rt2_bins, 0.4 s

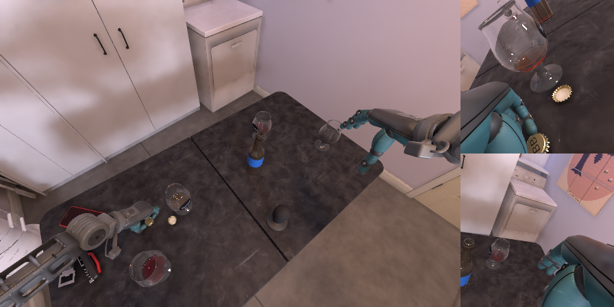R 405 -366 373, 14 8 -99, 96 -25 11, 96, tips 15 -12 123, 21 106 124, 4 106 125, -13 107 122. L 491 212 8, 2 0 -100, -60 80 -1, 15, tips 18 -24 108, 17 -65 109, 6 -43 67, -10 -40 59. Base. Camera 229 -19 723, 55 -15 -82, -27 -96 0

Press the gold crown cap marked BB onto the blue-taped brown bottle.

0 128 128 128 128 128 128 0 128 128 128 128 128 128 128 128 128 128 128 128 128 127 184 120 117 128 253 128 128 128 128 128 128 128 128 126 128 128 127 128 128 128
